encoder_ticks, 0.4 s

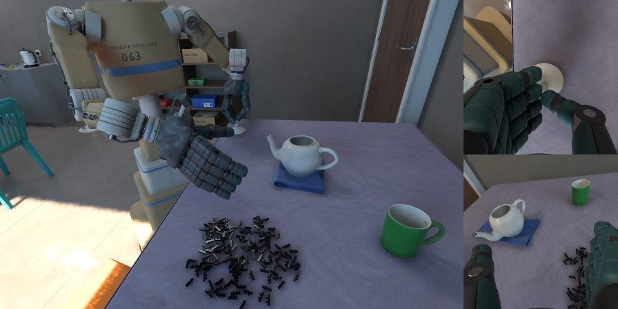R joints 48 7 57 64 -69 41, 730 25 194, 33 82 -47, 85 -47 -23, 156, tips 0 -96 181, 43 94 184, 14 94 184, -14 94 184, -43 94 184. L joints -12 46 137 54 -110 -97, 254 340 86, -5 -7 -100, 64 77 -9, 0, tips 0 14 180, 43 -9 183, 14 -9 183, -14 -9 183, -43 -9 183. Torso joints 503. Camera 1206 -224 490, -77 42 -49, 51 86 -7
2593,2130,2692,2780,1267,2517,156,0,-96,181,43,94,184,14,94,184,-14,94,184,-43,94,184,1907,2571,3605,2659,797,939,0,0,14,180,43,-9,183,14,-9,183,-14,-9,183,-43,-9,183,503

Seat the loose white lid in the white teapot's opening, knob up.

2593,2130,2692,2780,1267,2517,156,0,-97,181,43,93,184,14,93,184,-14,94,184,-43,93,184,1898,2574,3605,2657,805,936,35,0,32,180,43,-29,183,14,-29,183,-14,-29,183,-43,-29,183,503
